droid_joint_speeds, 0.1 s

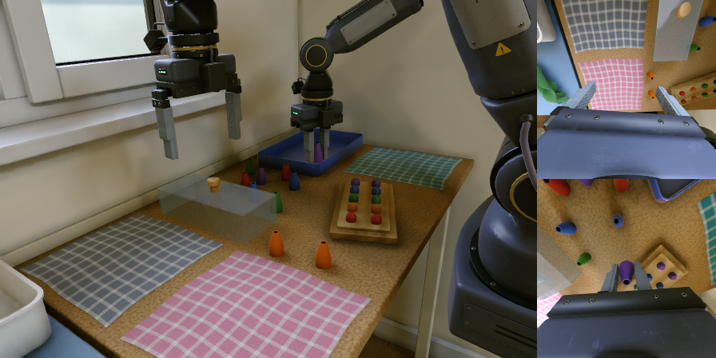R joints -25 52 -4 78 -18 59 50, 531 -22 108, 0 0 -100, -30 -95 0, 27. L joints 5 22 -1 83 -20 74 -1, 486 323 235, 0 0 -100, 0 -100 0, 110. Torso joints 505. Base. Camera 24 669 397, 64 -67 -37, -73 -68 -4

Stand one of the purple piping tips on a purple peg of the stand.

[0.19, -0.49, 0.07, 0.82, -0.20, -0.34, 0.06, 0.79, 0.00, 0.00, 0.00, 0.00, 0.00, 0.00, 0.00, 0.00, 0.001, 0.000, 0.000, 0.00]
